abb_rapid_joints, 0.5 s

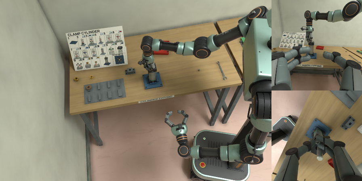R joints 43 -2 52 -2 -95 34, 629 -223 1041, -1 -1 -100, 84 -54 0, 2, tips 0 -12 145, 12 7 146, -12 9 147. L joints -11 11 84 114 -73 -20, 422 95 1080, 37 -92 11, -93 -37 0, 29, tips 0 24 129, 12 -23 131, -12 -23 131. Torso joints 943. Base. Camera 395 754 2317, 19 -52 -84, -97 -21 -9
T_ROB_R: MoveAbsJ [43.1,-1.7,51.9,-1.6,-95.3,33.7], vmax, fine, tool0;
T_ROB_R: g_MoveTo 2.5;
T_ROB_R: Set_thumb [0.0,-11.6,145.0];
T_ROB_R: Set_index [11.5,6.6,145.8];
T_ROB_R: Set_middle [-11.5,9.4,146.9];
T_ROB_L: MoveAbsJ [-10.8,10.9,83.6,113.6,-72.5,-20.1], vmax, fine, tool0;
T_ROB_L: g_MoveTo 29.3;
T_ROB_L: Set_thumb [0.0,23.5,129.2];
T_ROB_L: Set_index [11.5,-23.0,130.6];
T_ROB_L: Set_middle [-11.5,-22.7,130.5];
Set_torso [942.8];
Set_base [0.0,0.0,0.0];

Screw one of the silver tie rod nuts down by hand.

T_ROB_R: MoveAbsJ [43.0,-1.7,52.0,-1.6,-95.4,36.2], vmax, fine, tool0;
T_ROB_R: g_MoveTo 6.0;
T_ROB_R: Set_thumb [0.0,-13.9,145.4];
T_ROB_R: Set_index [11.5,8.9,146.1];
T_ROB_R: Set_middle [-11.5,11.9,147.3];
T_ROB_L: g_MoveTo 29.0;
T_ROB_L: Set_thumb [0.0,23.6,129.2];
T_ROB_L: Set_index [11.5,-22.4,130.8];
T_ROB_L: Set_middle [-11.5,-22.6,130.1];
Set_base [-0.1,0.0,0.0];
